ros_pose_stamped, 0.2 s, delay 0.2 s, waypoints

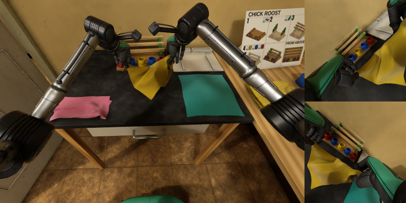R 632 -111 957, 1 0 -100, 100 6 1, 0, tips 19 45 122, 25 55 126, 4 50 124, -12 47 122, -28 49 109. L 651 80 928, -1 -5 -100, -98 18 0, 0, tips 17 -47 120, 21 -60 126, 4 -53 124, -12 -51 122, -28 -53 109. Base. Head -3 42. Camera 142 -4 1281, 64 -4 -76, -5 -100 1
right_pose: {position: {x: 0.6317, y: -0.1113, z: 0.9571}, orientation: {x: 0.686, y: 0.728, z: 0.003, w: 0.002}}
right_gripper: {position: 0.0000}
right_thumb: {thumb_x: 0.0185, thumb_y: 0.0447, thumb_z: 0.1220}
right_index: {index_x: 0.0245, index_y: 0.0552, index_z: 0.1261}
right_middle: {middle_x: 0.0042, middle_y: 0.0504, middle_z: 0.1245}
right_ring: {ring_x: -0.0122, ring_y: 0.0467, ring_z: 0.1220}
right_little: {little_x: -0.0276, little_y: 0.0492, little_z: 0.1092}
left_pose: {position: {x: 0.6513, y: 0.0797, z: 0.9276}, orientation: {x: 0.640, y: -0.768, z: 0.018, w: 0.020}}
left_gripper: {position: 0.0000}
left_thumb: {thumb_x: 0.0172, thumb_y: -0.0474, thumb_z: 0.1205}
left_index: {index_x: 0.0214, index_y: -0.0599, index_z: 0.1258}
left_middle: {middle_x: 0.0041, middle_y: -0.0531, middle_z: 0.1238}
left_ring: {ring_x: -0.0120, ring_y: -0.0513, ring_z: 0.1216}
left_little: {little_x: -0.0280, little_y: -0.0527, little_z: 0.1090}
base: {forward: 0.0000, left: 0.0000, turn_left: 0.000}
head: {pan: -0.052, tilt: 0.733}

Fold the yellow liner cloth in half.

right_pose: {position: {x: 0.6324, y: -0.1124, z: 0.9677}, orientation: {x: 0.687, y: 0.727, z: 0.001, w: 0.000}}
right_thumb: {thumb_x: 0.0184, thumb_y: 0.0658, thumb_z: 0.1108}
right_index: {index_x: 0.0199, index_y: 0.0372, index_z: 0.1181}
right_middle: {middle_x: 0.0050, middle_y: 0.0454, middle_z: 0.1218}
right_ring: {ring_x: -0.0122, ring_y: 0.0466, ring_z: 0.1220}
right_little: {little_x: -0.0274, little_y: 0.0499, little_z: 0.1092}
left_pose: {position: {x: 0.6556, y: 0.0823, z: 0.9427}, orientation: {x: 0.640, y: -0.768, z: 0.018, w: 0.020}}
left_thumb: {thumb_x: 0.0186, thumb_y: -0.0650, thumb_z: 0.1114}
left_index: {index_x: 0.0199, index_y: -0.0415, index_z: 0.1186}
left_middle: {middle_x: 0.0046, middle_y: -0.0488, middle_z: 0.1217}
left_ring: {ring_x: -0.0120, ring_y: -0.0521, ring_z: 0.1216}
left_little: {little_x: -0.0277, little_y: -0.0542, little_z: 0.1090}
base: {forward: -0.0001, left: -0.0004, turn_left: 0.000}
